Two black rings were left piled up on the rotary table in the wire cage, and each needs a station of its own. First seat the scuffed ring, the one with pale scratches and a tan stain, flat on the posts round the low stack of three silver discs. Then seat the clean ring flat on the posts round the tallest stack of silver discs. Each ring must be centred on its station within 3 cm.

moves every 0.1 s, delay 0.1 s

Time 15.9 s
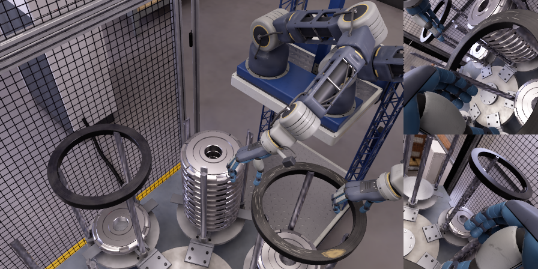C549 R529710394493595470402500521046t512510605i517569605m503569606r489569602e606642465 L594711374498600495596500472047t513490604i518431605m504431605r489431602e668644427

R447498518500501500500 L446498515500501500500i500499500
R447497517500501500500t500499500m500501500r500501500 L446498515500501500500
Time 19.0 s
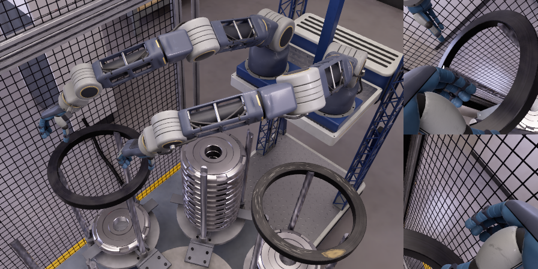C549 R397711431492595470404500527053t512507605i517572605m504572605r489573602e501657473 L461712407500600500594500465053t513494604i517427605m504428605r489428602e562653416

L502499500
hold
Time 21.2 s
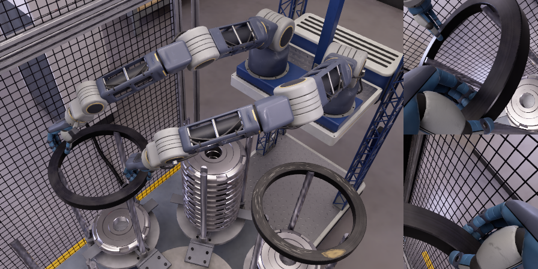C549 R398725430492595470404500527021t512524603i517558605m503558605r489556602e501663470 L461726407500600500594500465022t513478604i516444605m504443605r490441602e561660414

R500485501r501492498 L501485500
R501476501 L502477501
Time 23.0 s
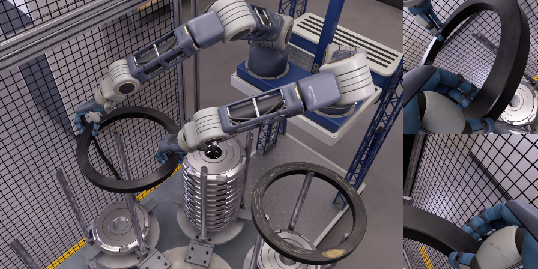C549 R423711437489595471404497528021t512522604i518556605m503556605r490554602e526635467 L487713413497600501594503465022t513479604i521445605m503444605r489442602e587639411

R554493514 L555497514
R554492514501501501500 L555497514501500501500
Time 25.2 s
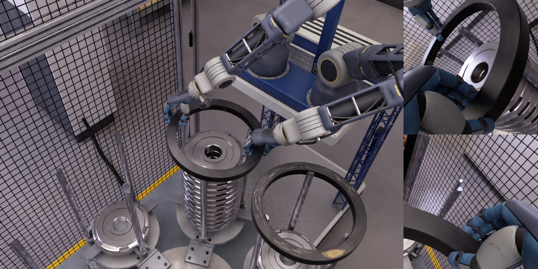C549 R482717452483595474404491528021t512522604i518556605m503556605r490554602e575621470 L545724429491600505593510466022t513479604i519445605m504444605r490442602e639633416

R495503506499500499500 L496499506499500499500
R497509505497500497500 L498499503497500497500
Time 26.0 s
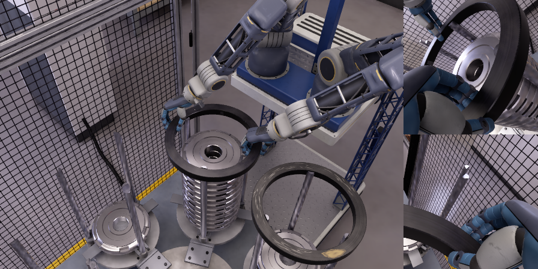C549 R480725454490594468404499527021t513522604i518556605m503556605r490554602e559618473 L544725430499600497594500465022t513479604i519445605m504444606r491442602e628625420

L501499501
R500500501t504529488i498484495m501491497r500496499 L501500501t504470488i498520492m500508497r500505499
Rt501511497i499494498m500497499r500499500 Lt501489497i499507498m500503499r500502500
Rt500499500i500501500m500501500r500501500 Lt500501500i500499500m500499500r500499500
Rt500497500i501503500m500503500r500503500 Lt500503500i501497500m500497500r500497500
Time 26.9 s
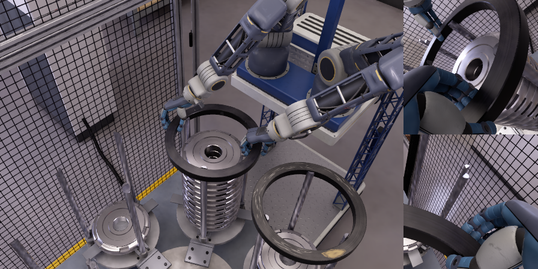C549 R480725454490594468404499528032t513517604i518562605m503561605r489559602e559618472 L544726430499600497594500465033t513485604i519439605m504439606r490436602e628624420

Li499500500m500500499
Rt500502500 Lr500502500
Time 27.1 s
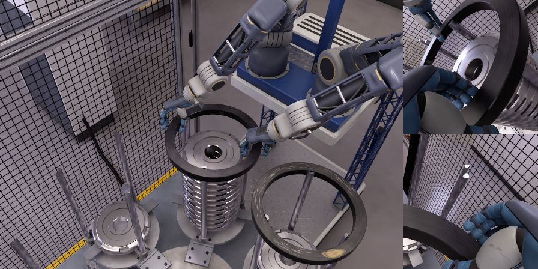C549 R480725454490594468404499528042t513511604i518567605m503566605r489565602e559618472 L544726430499600497594500465043t513488604i518433605m504434606r490432602e628624420

R501498501t500501500i500500501m500501500r500501500 L500497501i500501500m500499500
R501491501 L501491501m500499500
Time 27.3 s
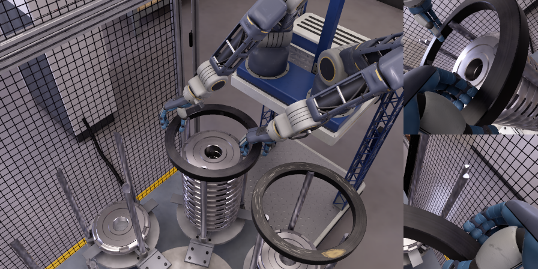C549 R480725454490594468404499528041t513512604i518565605m503566605r489566602e559618472 L544726430499600497594500465041t513488604i518434605m504434605r490433602e628624420

R500481501t500497500i500504500m500503500r500504500 L501482501t500503500i500497500m500497500r500497500
R500471501i500503500 L500472500
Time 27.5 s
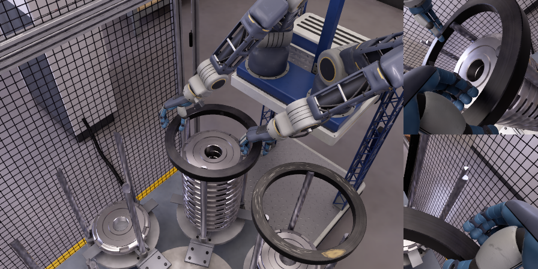C549 R480723454490594468404499528041t513512604i518566606m503566605r489567602e560617473 L544723430499600497594500465042t513488604i518434605m504433605r490433602e629624421

R499464500t500494500i500505500m501505500r500505500 L499464499t500506500i500494500m500495500r500494500
R498460498t500493500i500506500m501506500r500506500 L498459498t500506500i500493500m500494500r500494500
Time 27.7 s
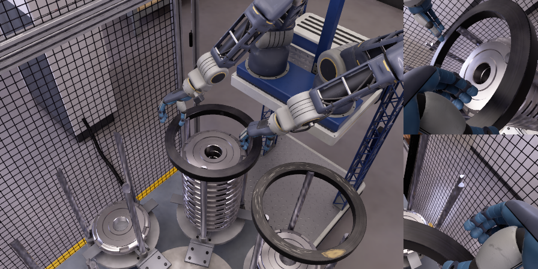C549 R480717454490594468404500528045t513510604i518569605m503568605r489569602e563615476 L544717430499600497594500465046t513490604i518432605m504431605r490431602e632622424

R496458496t500495500 L496458498i500495500
R496460496t500492500i500508500m500508500r500508500 L496460497t500508500i500493500m500492500r500493500
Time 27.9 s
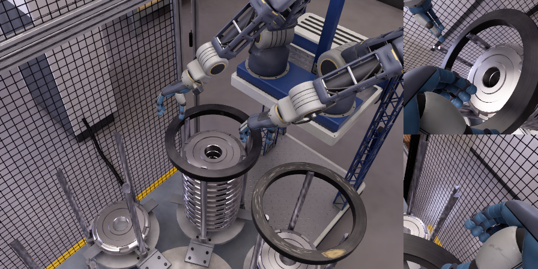C549 R480708453490594467404500528053t512506604i518572605m504572605r489573602e568612480 L543708429499600497594500465053t513493604i518427606m504428605r490427602e636620427

R496463497t500495500i500505500m500505500r500505500 L496464497t500505500m500495500
R497472498t500494500i500506500m500506500r500506500 L497472497t500507500i500494500m500494500r500494500
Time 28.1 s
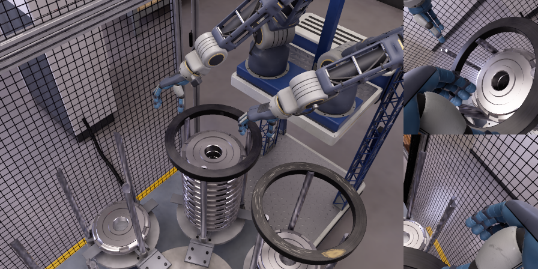C549 R479700452490594468404500527061t512503604i518576606m504576605r489577602e572611482 L542700428499600497594500465061t512497604i518424606m504424605r490424603e638619430

R498481499 L498481499t500504500
R500490500 L500490500
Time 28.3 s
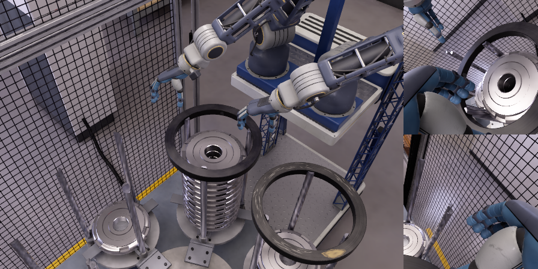C549 R478694451490594468404500527066t512500604i518579606m504579605r489580602e574610484 L542695428499600497594500465067t512500604i518421606m504421605r490421603e639618432

hold
L500499501
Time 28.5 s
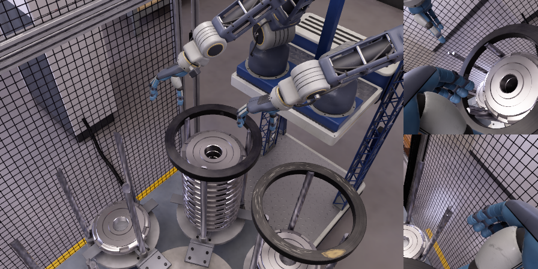C549 R478693451490594468404499527069t512498604i518580605m504580605r489581602e575610485 L542693427499600497594500465070t512502604i518420606m504420605r490419602e640618433

hold
hold
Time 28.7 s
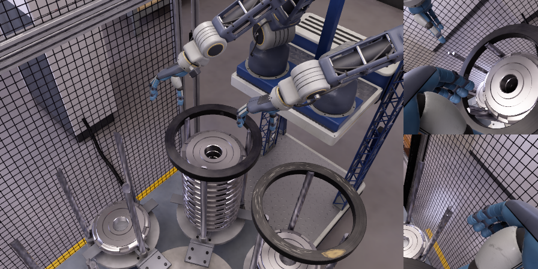C549 R478693451490594468404499527069t512498604i518580605m504580605r489581602e575610485 L541693427499600497594500465070t512502604i518420606m504420605r490419602e640618433

R500499501
L500500502
hold
L500500502
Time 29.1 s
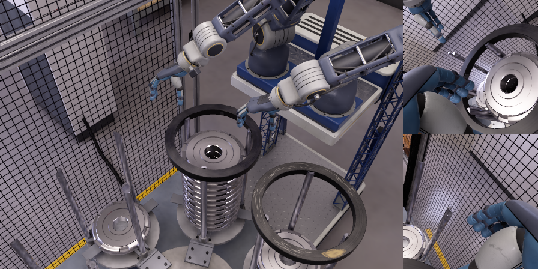C549 R478693451490594468404499528069t512498604i518580605m504580605r489581602e575610485 L541693427499600497594500465070t512502604i518420606m504420605r490419602e639618432

hold
hold
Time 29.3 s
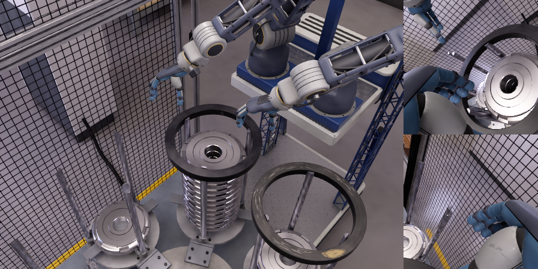C549 R478693451490594468404499528069t512498604i518580605m504580605r489581602e575610485 L541693428499600497594500465070t512502604i518420606m504420605r490419602e639618432

hold
hold
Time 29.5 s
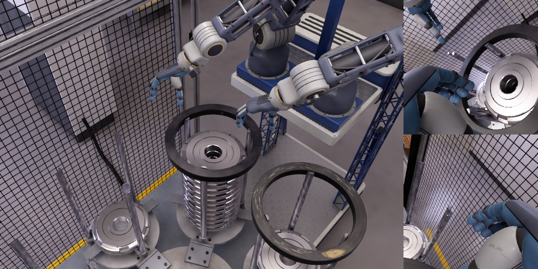C549 R478693451490594468404499528069t512498604i518580605m504580605r489581602e575610485 L541693428499600497594500465070t512502604i518420606m504420605r490419602e639618432

hold
hold
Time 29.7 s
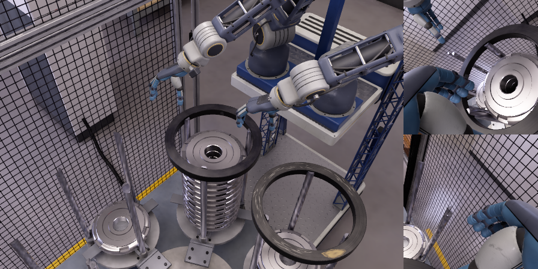C549 R478693451490594468404499528069t512498604i518580605m504580605r489581602e575610485 L541693428499600497594500465070t512502604i518420606m504420605r490419602e639618432

hold
hold
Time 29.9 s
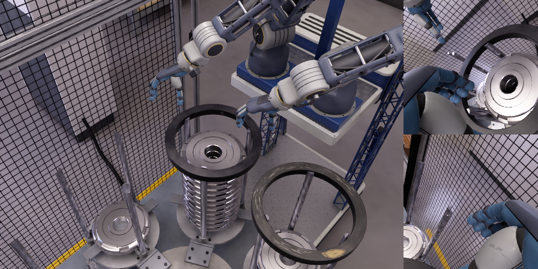C549 R478693451490594468404499528069t512498604i518580605m504580605r489581602e575610485 L541693428499600497594500465070t512502604i518420606m504420605r490419602e639618432

done
